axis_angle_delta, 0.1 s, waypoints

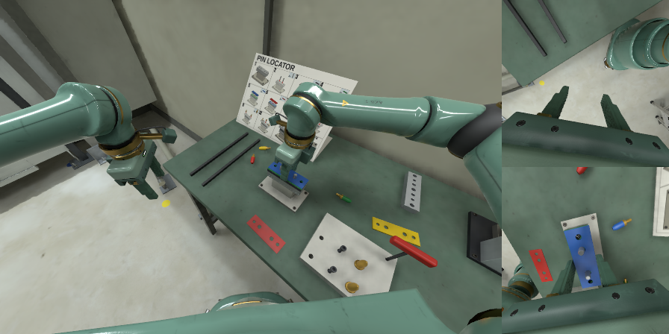R 443 -148 111, -1 -1 -100, 69 -72 0, 39. L 414 214 142, -1 -2 -100, -100 -1 1, 61. Base. Camera 149 -7 502, 63 -6 -77, -9 -100 0

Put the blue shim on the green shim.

right position: 0.0 0.0 0.0; rotation: 0.49 -0.78 0.39 0.5; gripper: 6.0
left position: 0.1 -0.1 0.0; rotation: 0.38 0.58 0.72 0.1
base: 0.0 0.0 0.0
